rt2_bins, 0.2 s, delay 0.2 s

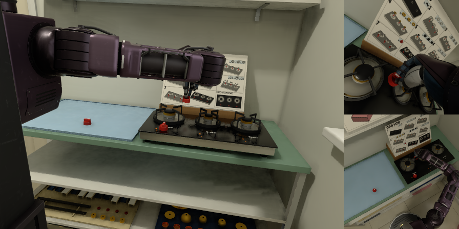R 553 -372 182, 0 0 -100, 97 -26 0, 5, tips 13 30 104, 20 48 105, 7 48 105, -9 36 47, -18 35 42. Base. Camera -394 -438 417, 94 13 -33, 15 -99 6

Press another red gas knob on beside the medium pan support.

0 121 99 128 129 126 100 255 128 128 128 128 128 128 128 128 128 128 128 128 128 128 128 128 128 128
